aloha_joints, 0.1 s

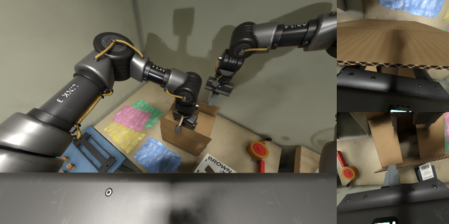R joints 111 30 -120 103 -65 28 9, 480 -217 335, -23 12 -97, 46 89 0, 0. L joints 94 -12 -108 98 -68 -6 162, 412 -84 239, 11 -8 -99, 61 79 0, 100. Torso joints 900. Base. Head 0 56. Camera 120 0 783, 56 0 -83, 0 -100 0
[1.639, -0.212, -1.893, 1.712, -1.190, -0.108, 2.833, 0.91, 1.932, 0.524, -2.090, 1.804, -1.135, 0.487, 0.165, 0.00, 0.900, 0.000, 0.000, 0.000, 0.001, 0.977]

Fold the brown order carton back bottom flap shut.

[1.636, -0.211, -1.896, 1.704, -1.187, -0.107, 2.825, 0.91, 1.907, 0.534, -2.071, 1.862, -1.121, 0.464, 0.216, 0.00, 0.899, 0.000, 0.000, 0.000, 0.004, 0.978]
